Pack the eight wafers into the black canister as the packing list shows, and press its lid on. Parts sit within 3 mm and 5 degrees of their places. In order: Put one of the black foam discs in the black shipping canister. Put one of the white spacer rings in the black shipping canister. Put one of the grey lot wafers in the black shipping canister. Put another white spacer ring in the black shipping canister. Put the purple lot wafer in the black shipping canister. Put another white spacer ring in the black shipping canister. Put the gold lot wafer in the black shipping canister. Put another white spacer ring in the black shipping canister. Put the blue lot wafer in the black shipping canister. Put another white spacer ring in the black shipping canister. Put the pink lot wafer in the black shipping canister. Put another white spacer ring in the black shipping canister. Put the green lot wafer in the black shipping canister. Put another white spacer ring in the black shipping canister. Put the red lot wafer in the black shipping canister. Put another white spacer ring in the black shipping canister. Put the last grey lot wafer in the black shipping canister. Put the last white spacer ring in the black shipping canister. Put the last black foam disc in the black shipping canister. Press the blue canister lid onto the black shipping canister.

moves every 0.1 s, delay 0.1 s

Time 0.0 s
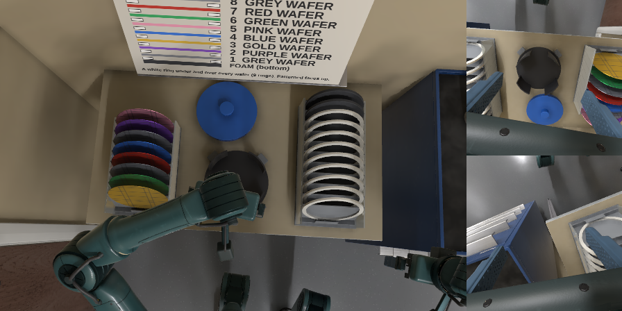C580 R592722229500600499402500521110e648700190 L494708261500600500402500522110e432686235

hold
R500498500 L500498500
R500493500e500493500 L500493500e500493500
R500485500e500485500 L500485500e500485500
R500479500e500480500 L500479500e500480500
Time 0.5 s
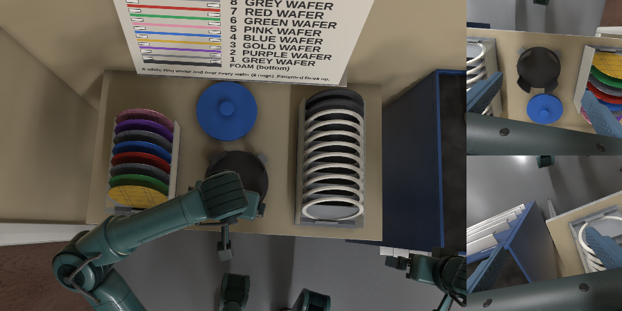C580 R592719229500600499402500522110e648697190 L494704261500600499402500522110e432683235

R500475500e499478501 L500475500e501478500
R500476500e499478501 L500476500e501478500
R500479500e500479500 L500479500e500479500
R500479500e500478500 L500479500e500479500
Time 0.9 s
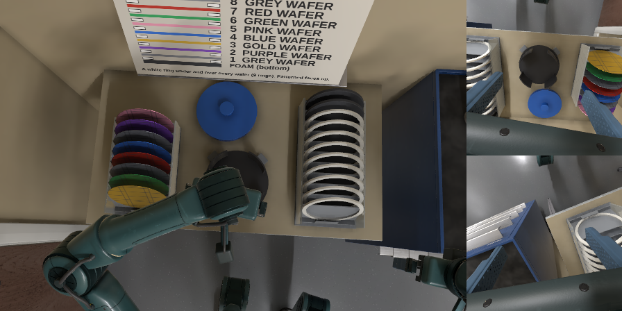C580 R592708229500600499402500521110e647687190 L494694261500600500402500522110e433673235

R500480500e500479500 L500480500e500479500
R500480500e500479500 L500480500e500479500
R500480500e500479500 L500480500e500479500
R500479500e500479500 L500479500e500479500
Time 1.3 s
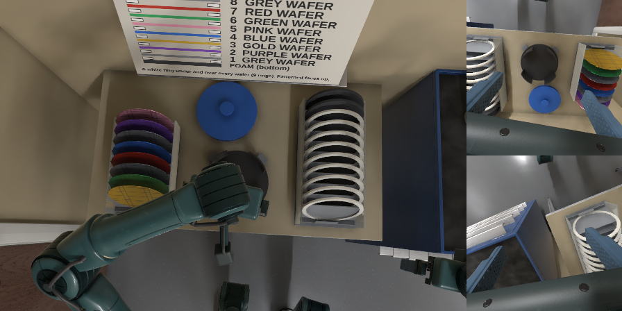C580 R592699229500600499402500521110e647678190 L494684261500600499402500522110e433664235

R500480500e500480500 L500480500e500480500
R500482500e500481500 L500482500e499481500
R500487500e501483499 L500487500e498483500
R500494500 L500494500
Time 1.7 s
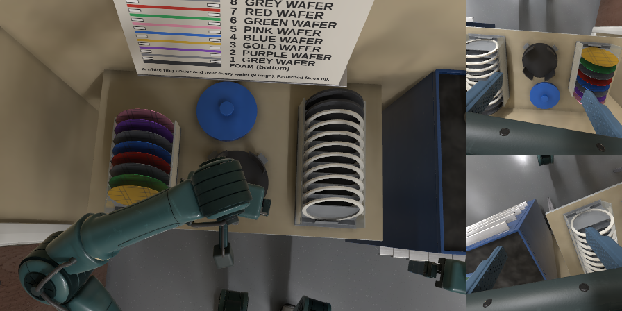C580 R592691229500600499402500521110e648669190 L494676261500600500402500522110e432655235

hold
hold
hold
hold
R500499500
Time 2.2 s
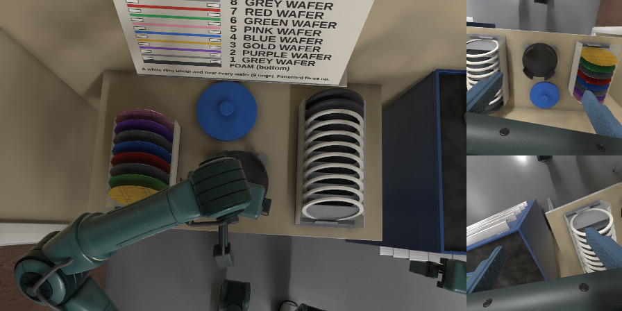C580 R592691229500600499402500521110e648669190 L494676261500600500402500522110e432655235

B503503502
B509509506
B516516511
B523522516
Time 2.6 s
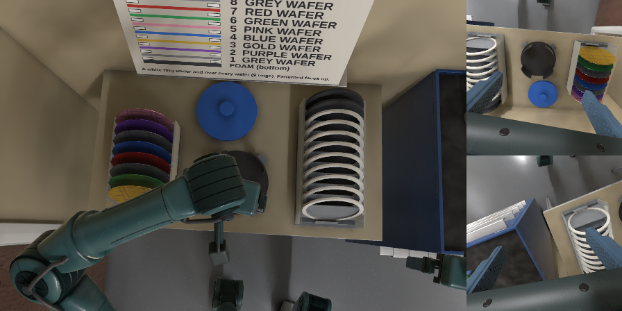C580 R588691234500600500402500520110e644669196 L489676265500600500402500520110e428655238

B528527520
B532531523
B533533523
B534534524
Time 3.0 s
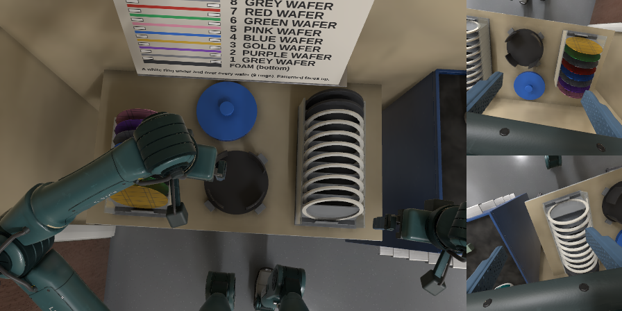C580 R569691257500600499401500512110e631669220 L469676280500600500401500512110e412655247

B531532523
B528529520
B524524517
B518518513
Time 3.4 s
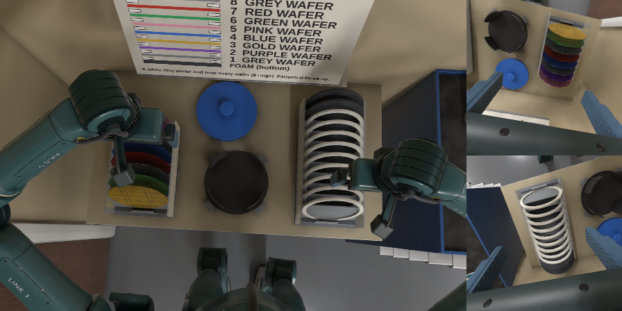C580 R555691273500600499400501507110e616669242 L453676290500600499400500507110e396655255

B511511508
B505504503
hold
hold
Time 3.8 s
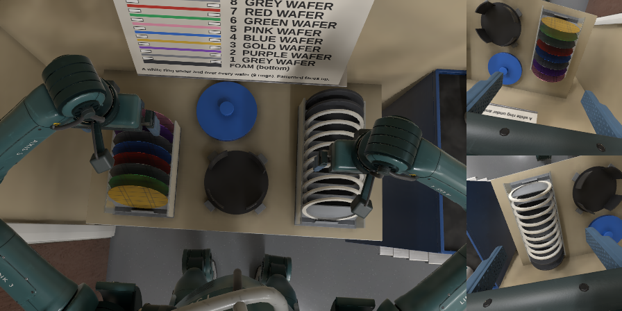C580 R551691277500600499400500505110e613669247 L449676293500600499400500505110e393655257

hold
hold
R502506506498506503460e506501494
R507512513496513507460e510502489
